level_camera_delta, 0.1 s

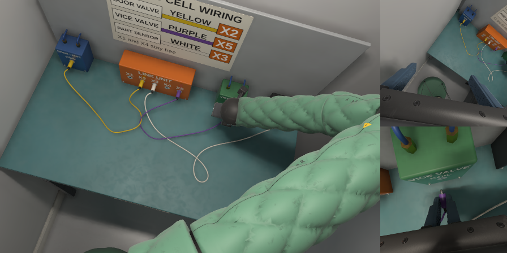R 253 1036 447, 9 93 35, 97 0 -24, 12. L -442 578 135, 4 90 43, 98 -11 14, 110. Camera 1106, 11 93 35, 99 -12 0

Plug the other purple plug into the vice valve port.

R507501510500500500488 L500500500500500500500
